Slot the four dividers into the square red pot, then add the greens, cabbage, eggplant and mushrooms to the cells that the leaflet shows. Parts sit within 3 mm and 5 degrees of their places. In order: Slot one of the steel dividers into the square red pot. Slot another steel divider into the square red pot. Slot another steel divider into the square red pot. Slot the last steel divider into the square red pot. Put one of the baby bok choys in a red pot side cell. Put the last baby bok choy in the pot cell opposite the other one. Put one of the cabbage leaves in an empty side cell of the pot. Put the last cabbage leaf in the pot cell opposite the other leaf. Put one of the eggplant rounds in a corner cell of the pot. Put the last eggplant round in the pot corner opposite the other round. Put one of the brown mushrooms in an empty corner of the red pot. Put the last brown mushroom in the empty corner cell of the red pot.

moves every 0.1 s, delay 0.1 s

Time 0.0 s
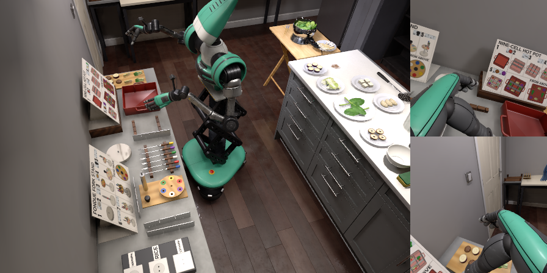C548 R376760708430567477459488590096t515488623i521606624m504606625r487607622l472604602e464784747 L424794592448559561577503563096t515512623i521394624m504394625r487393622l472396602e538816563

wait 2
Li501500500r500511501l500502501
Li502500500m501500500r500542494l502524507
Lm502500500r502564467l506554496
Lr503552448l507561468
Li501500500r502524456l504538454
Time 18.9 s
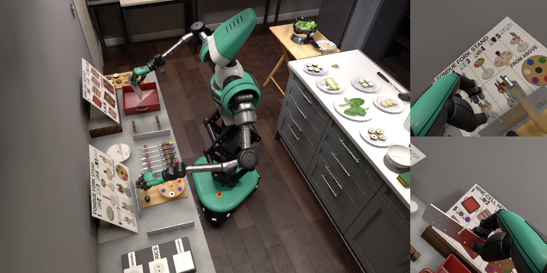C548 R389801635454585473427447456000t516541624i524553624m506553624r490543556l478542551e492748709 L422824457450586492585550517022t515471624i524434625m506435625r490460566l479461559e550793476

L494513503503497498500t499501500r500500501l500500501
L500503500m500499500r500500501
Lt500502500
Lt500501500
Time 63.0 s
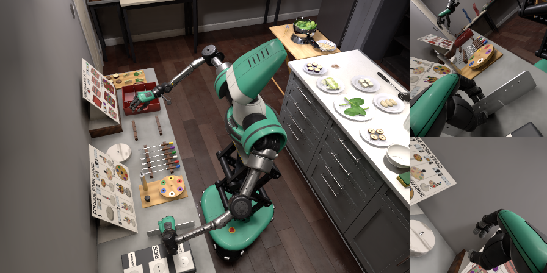C548 R398802577436575482442438448030t515524625i524569625m506570625r490540566l478539560e510748637 L459850414495597524523524406021t515471624i523435625m506435625r490459566l479461560e537788409

hold
Lt500495500i500504500m500504500
hold
Lt500495500i500504500m500504500
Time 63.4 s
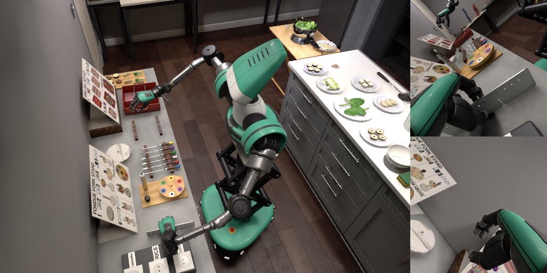C548 R398802577436575482442437448030t515524625i524569625m506570625r490540566l478539560e510748637 L459850414495597524523524406017t515469624i523437625m506437625r490459566l479461560e536788409

Lt500495500i500504500m500504500
Lt500496500i500504500m500504500
Lt500496500i500504500m500504500
Lt500496500i500504500m500505500
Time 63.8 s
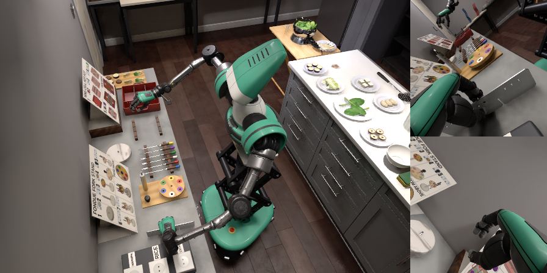C548 R398802577436575482442437448030t515524625i524569625m506570625r490540566l478539560e510748637 L459850414495597524523524406006t515463624i523442625m506442625r490459566l479461560e536788409

Lt500496500i500504500m500505500
Lt500495500i500504500m500505500
Lt499500500i500505500m500501500
Lt500494498i500501499m500502499
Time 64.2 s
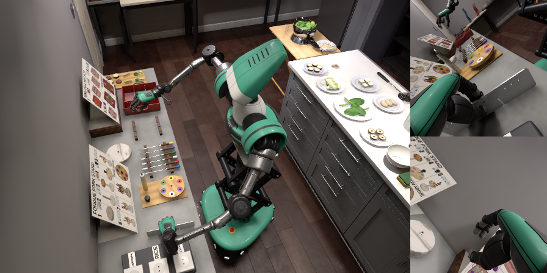C548 R398802577436575482442437448030t515524625i524569625m506570625r490540566l478539560e510748637 L459850414495597524523524406000t515461625i524446626m506446626r490459566l479461560e536788409

Lt501486495i499504498m499506497r500500498l500500498
L500497500t502478491i498507496m499509495r500500497l500500497
L500490499t503478491i498509496m499510495l501500497
L500480498i498510496m500510494r500500497l501500497
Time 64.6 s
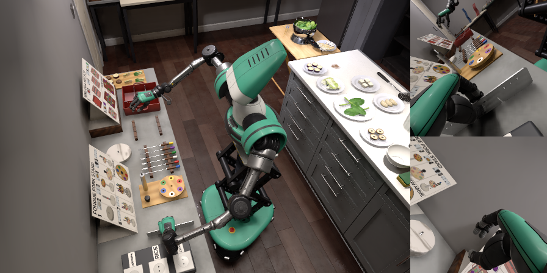C548 R398802577436575482442438448030t515524625i524569625m506570625r490540566l478539560e510748637 L459850414495597524523524406000t515458624i524446625m506447625r490459564l479461558e537788409

L500471498r500500497
L501462497l500500498
L501453497502500501500t502479491m498510495r499500497l500500498
L501447497503499501500
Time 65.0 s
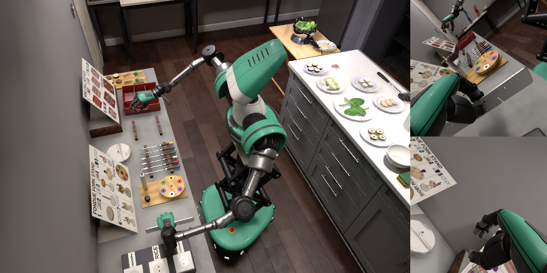C548 R398802577436575482442437448030t515524625i524569625m506570625r490540566l478539560e510748637 L459836413494597524523524406000t516459624i524447625m508447625r491460561l479461555e540785405

L501446497503499500500r500499497l500499498
L501447497503499501500e503484489
L500448498504499501500e502484491
L499454505504499501500i497510496r499499498l500499499
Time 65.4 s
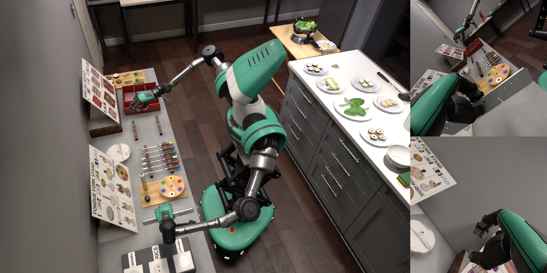C548 R398802577436575482442437448030t515524625i524569625m506570625r490540566l478539560e510748637 L459813411492596528524529407000t516458624i524447625m506447625r490459558l479460553e543779401

L495464516504499501500
L491477529504499501500
L489488540504499501500r500499499l500499499
L487496547505499501500
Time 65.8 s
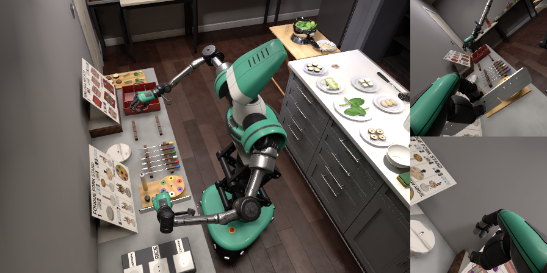C548 R398802577436575482442438448030t515524625i524569625m506570625r490540566l478539560e510748637 L456799421491594533525534409000t515458624i524446625m506447625r490458556l478459552e542777400

L485499549505499502500
L485500550505499502500e493511509
L485499550505498502500e492510510
L485499550505498502500e490511512
